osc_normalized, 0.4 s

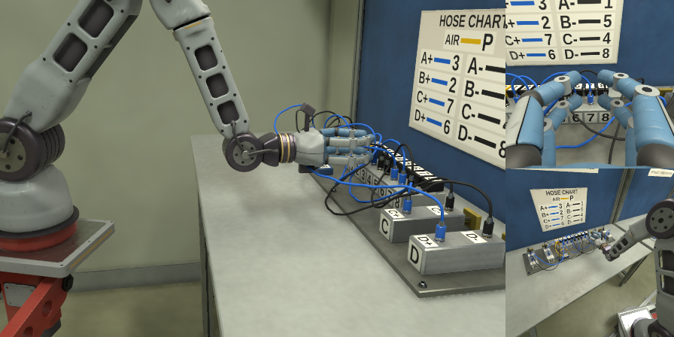R 459 -672 153, 34 -94 0, -94 -34 0, 20, tips 18 -18 146, 18 18 147, -18 18 147, -18 -18 147. Base. Camera -469 -620 402, 93 18 -32, 19 -98 0

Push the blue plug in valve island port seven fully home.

[-0.054, 0.142, 0.222, -0.004, 0.004, -0.005, 0.68, 0.000, 0.000, 0.000, 0.000, 0.000, 0.000, 0.000, 0.000, 0.000, 0.000, 0.000, 0.000, 0.000, 0.000, 0.000]
